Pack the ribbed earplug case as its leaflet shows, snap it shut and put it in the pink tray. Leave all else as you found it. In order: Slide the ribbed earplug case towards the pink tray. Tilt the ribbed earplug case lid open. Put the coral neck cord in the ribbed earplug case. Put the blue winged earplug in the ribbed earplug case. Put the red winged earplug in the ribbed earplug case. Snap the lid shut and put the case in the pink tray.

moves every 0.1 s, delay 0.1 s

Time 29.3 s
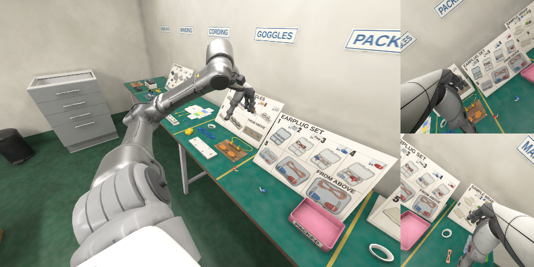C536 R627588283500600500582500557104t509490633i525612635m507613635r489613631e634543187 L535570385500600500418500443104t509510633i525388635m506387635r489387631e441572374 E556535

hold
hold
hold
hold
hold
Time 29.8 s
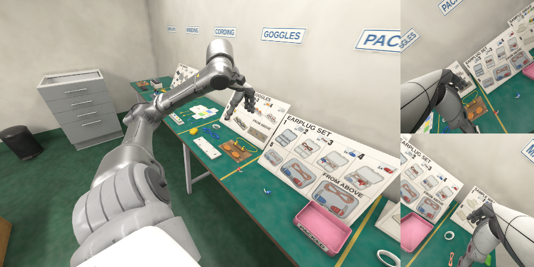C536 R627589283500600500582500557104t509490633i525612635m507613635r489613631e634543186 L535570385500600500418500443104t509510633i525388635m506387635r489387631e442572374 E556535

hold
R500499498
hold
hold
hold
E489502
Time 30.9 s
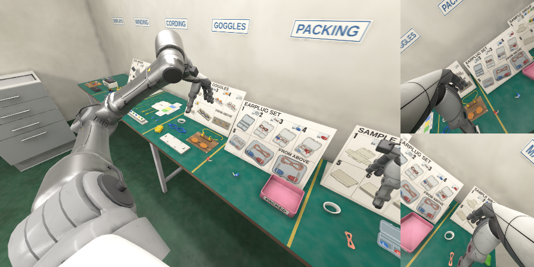C538 R605588321500600500561500579104t509490633i525612635m507613635r489613631e641542230 L486570389500600500439500421104t509510633i525388635m506387635r489387631e401572351 E538538

E375518
E396514
E430510
hold
hold
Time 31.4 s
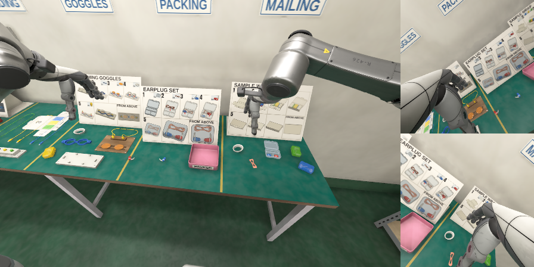C543 R542586364500600500510500599104t509490633i525612635m507613635r489613631e621540307 L405568360500600500490500401104t509510633i525388635m506387635r489387631e353570283 E506542

hold
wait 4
Ri499500500m500498500
Ri497500500m499479498r499489501
Ri494500500m498453484r499455493
Ri493500500m500442458r500437468
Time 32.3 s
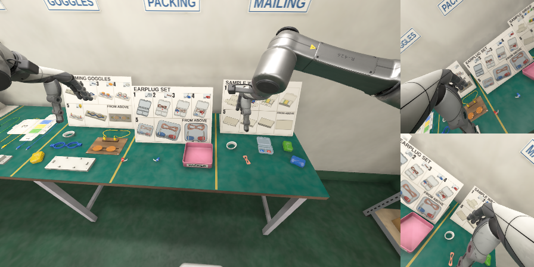C543 R535586367500600500505500600103t509490633i524612635m506606635r488611632e617540313 L398568355500600500495500400104t509510633i525388635m506387635r489387631e350570275 E503543

Rm501459454r501447444
Rm502483468r502476450
Rm501496487
Rm500499493
Rm500500495r500501498
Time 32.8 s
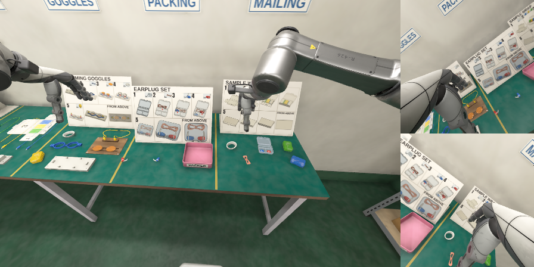C543 R535586367500600500505500600073t509490633i517611635m507547585r489543574e617540313 L398568355500600500495500400104t509510633i525388635m506387635r489387631e350570275 E503543

hold
R498501498499500502500r500500499
R493503498498499505500
R488504497497499509500
R484505496496499512500
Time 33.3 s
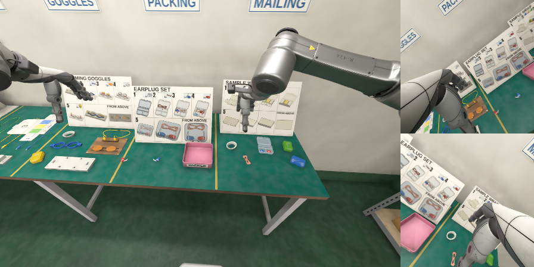C543 R533587366497600498504502600073t509490633i517610635m507547580r489543571e617541313 L398568355500600500495500400104t509510633i525388635m506387635r489387631e350570276 E503543

R480505496495500515500
R475505495494500519500e501518500
R471502495493500523500e503520499
R469498495491501527500e502525498
R468494497489503531500e502532497
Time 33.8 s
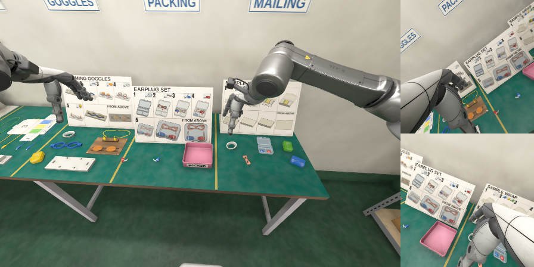C543 R519589364467593487501514599073t509490633i517610635m507547580r489543571e617550314 L398568355500600500495500400104t509510633i525388635m506387635r489387631e350570275 E503543

R469488500489505535500e502536495
R472482504487507538500e501538494
R477475510486510541500e500541492
R485469516484512544500e498546490
R495465523482514548500e497550487
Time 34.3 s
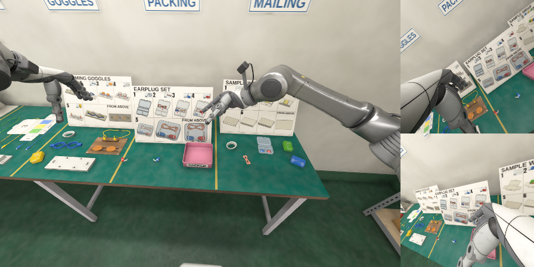C543 R500579365416549477496536593073t509490633i517610635m507547580r489543571e617568311 L398568355500600500495500400104t509510633i525388635m506387635r489387631e350570275 E503543

R508465532480516552500e493556484
R521471540479518553500e487559483
R532484546477519550500e481559482
R539501549474519547500e476556483
R544518550472520544500e475549484
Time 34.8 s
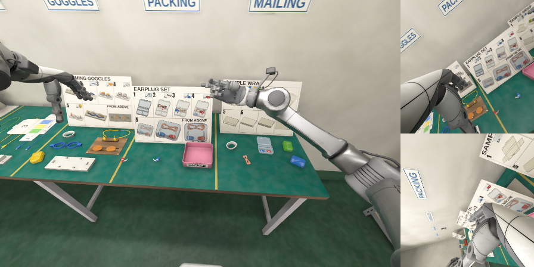C543 R506560386409458504476559577072t509490633i517610635m507547580r489543571e613594304 L398568355500600500495500400104t509510633i525388635m506387635r489387631e350570275 E503543

R547535551468520540500e475541486
R549550552464519538500e477532489
R552563551459518540500e481522493
R556575548453519544500e487513497
R557576540450520551500e491504502
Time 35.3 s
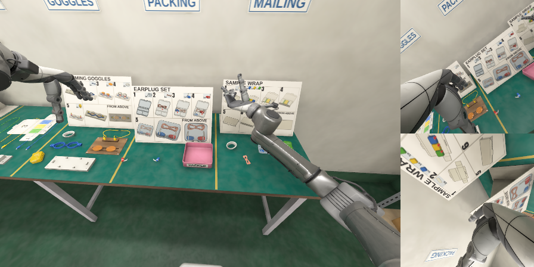C543 R530576414460431560452571551073t509490633i517610635m507547580r489543571e602613297 L398568355500600500495500400104t509510633i525388635m506387635r489387631e350570275 E503543

R547563526455520553500e493499506
R532542514464520551500e493496509
R518523507472519548500e491496510
R508509503478518546500e489497510
R502501501482517544500e488498510
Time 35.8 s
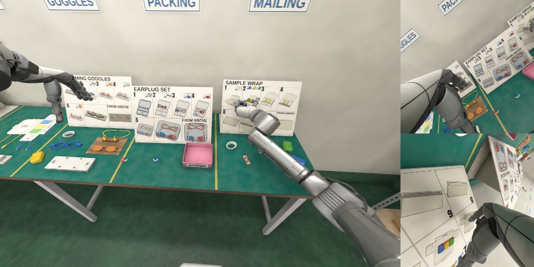C543 R558612432532501595408526530073t509490633i517610635m507547580r489543571e598614299 L398568355500600500495500400104t509510633i525388635m506387635r489387631e350570275 E503543

R501497500485518544500e488498510
R504497500484521545500e489495511
R516506500477523543500e494487514
R529518497472518530500e504480515
R533525491471508512500e513476513
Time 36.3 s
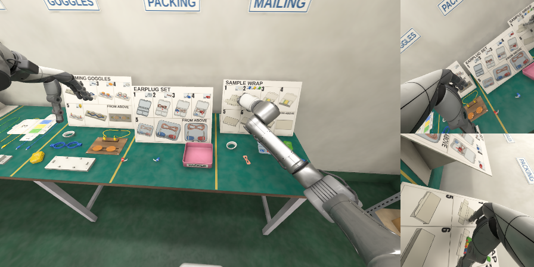C543 R561616432536564568430470565073t509490633i517611635m507547580r489543571e594611304 L398568355500600500495500400104t509510633i525388635m506387635r489387631e350570275 E503543

R532525486473499502500e516475511
R528522482475493499500e516474509
R525520479477490498500
R519512478479487499500
R515504475481485501500
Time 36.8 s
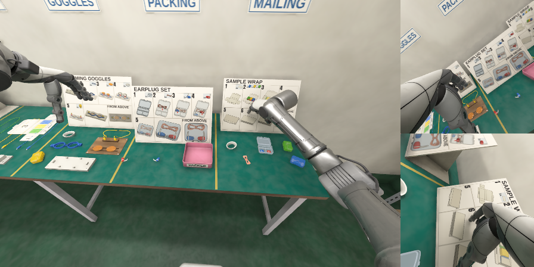C543 R576630423529591531431498572073t509490633i517611635m507547580r489543571e603600308 L398568356500600500495500400104t509510633i525388635m506387635r489387631e350570276 E503543

R512498474484484502500
R509495475486484504500e511477505
R507493476488485505500e511477505
R506491478490485506500e509480504
R504489479491485506500e506482504
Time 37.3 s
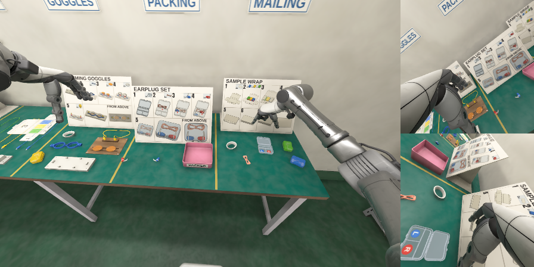C543 R581631409520597511413512548073t509490633i517611635m507547580r489543571e611588309 L398568355500600500495500400104t509510633i525388635m506387635r489387631e350570275 E503543

R503487480493486506500e505483504
R502486483495488507500e504485503
R501488485496489507500e503487502
R501489487497491505500e502490503
R501490490498492504500e500492503
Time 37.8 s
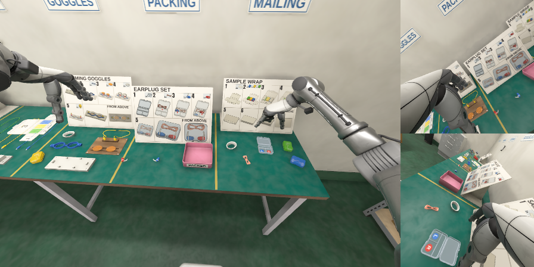C543 R582625398506600502403506524073t509490633i517611635m507547580r489543571e615580309 L398568355500600500495500400104t509510633i525388635m506387635r489387631e350570275 E503543

R501492492498494504500e499493503
R501494494499496503500e499495503
R501496496500497502500
hold
hold
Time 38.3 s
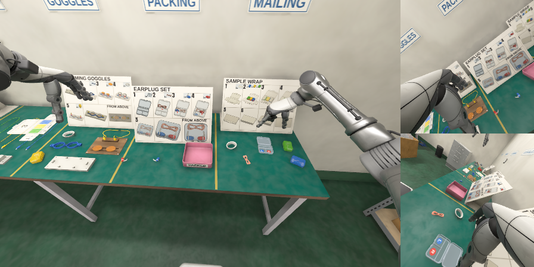C543 R582621395500600500401500514073t509490633i517611635m507547580r489543571e617577308 L398568355500600500495500400104t509510633i525388635m506387635r489387631e350570275 E503543

hold
hold
R500499498
R500498497
hold
hold
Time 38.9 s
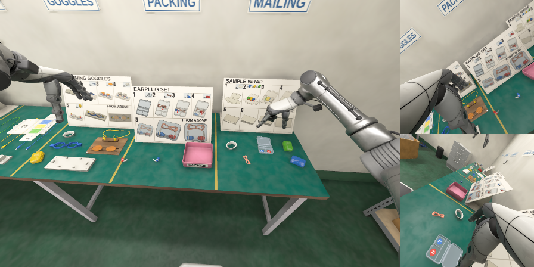C543 R582620394500600500401500513073t509490633i517611635m507547580r489543571e617577308 L398568355500600500495500400104t509510633i525388635m506387635r489387631e350570275 E503543

hold
R500509499t501505501i500497501
R500518499t501507501i499495501
R501522499
R501522499t501504500i500497500
R500520498t500503500i500497500
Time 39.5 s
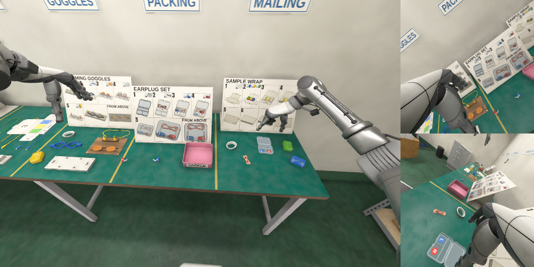C543 R582627394500600500401500513064t510496634i516606636m507547580r489543571e616580308 L398568355500600500495500400104t509510633i525388635m506387635r489387631e350570275 E503543

R500516498500500500500t500503500
R501509499t501503500i500497500
Rt500503500
R500499499t500513501i500488501m500500497r500501498
Rt500500499i500500499m500500499r500500501
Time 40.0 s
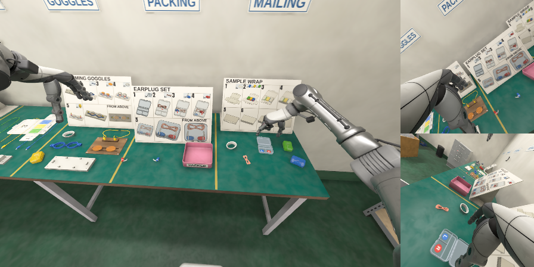C543 R582634394500600500401500514056t510501634i516601636m507547580r489543571e615583308 L398568355500600500495500400104t509510633i525388635m506387635r489387631e350570275 E503543

R500501498t500503500i500498500r501500500
R501509493504501500500t499494499i500506499m500500502r500500501
R502519488508502500500
R503525484511503500500
R502526485511503500500
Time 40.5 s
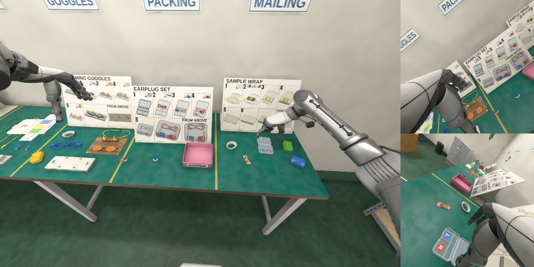C543 R582639392500600506401499515054t511503634i516600636m507547580r489544571e618588303 L398568355500600500495500400104t509510633i525388635m506387635r489387631e350570275 E503543

R502523489508502500500
R501518494504501500500e502509491
R500516497e498505498
R500514499
R500508499
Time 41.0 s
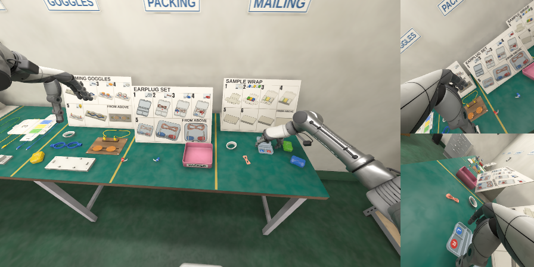C543 R583651388501599517402498518056t511502634i516601635m507547580r489544571e623596293 L398568356500600500495500400104t509510633i525388635m506387635r489387631e350570276 E503543

hold
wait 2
Rt500502500i500499500
Rt501505500i500495500
Rt501505500
Rt501505499i500495500
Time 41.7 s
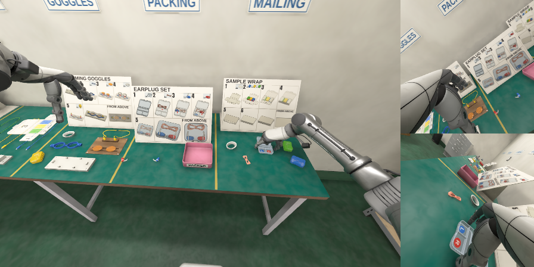C543 R583653388501599517402498518055t511503634i516600635m507547580r489544571e622597293 L398568355500600500495500400104t509510633i525388635m506387635r489387631e350570275 E503543

Rt501505496i500495497
Rt501505495i500495496
Rt500504499i500498501
Rt499503503i500496503m500500498r500500498
Rt499503503m500500496r500500497
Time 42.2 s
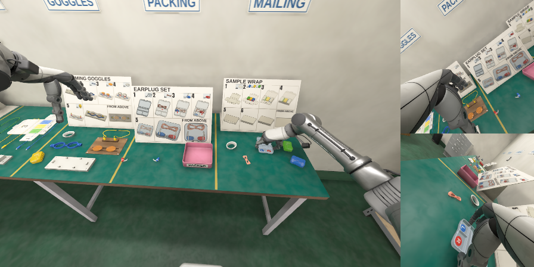C543 R583653388501599517402498518045t512510630i516595633m507547580r489544571e622597293 L398568355500600500495500400104t509510633i525388635m506387635r489387631e350570275 E503543

Rt500505499i500492498r500500497
Rt501506497i501494497m500500497r500500497
R500498499t501506498m500500497r500501497
R500491499t500505499
R499481499
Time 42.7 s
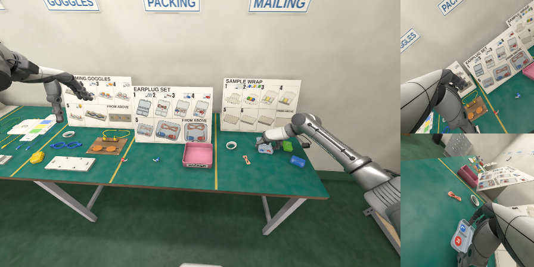C543 R583653388501599517402498518044t512511631i516595633m507547575r489544567e622597293 L398568355500600500495500400104t509510633i525388635m506387635r489387631e350570275 E503543

R495471496
R488466492
R474475485500499500500
R461489478500498500500
R455497474500497501500t499503499
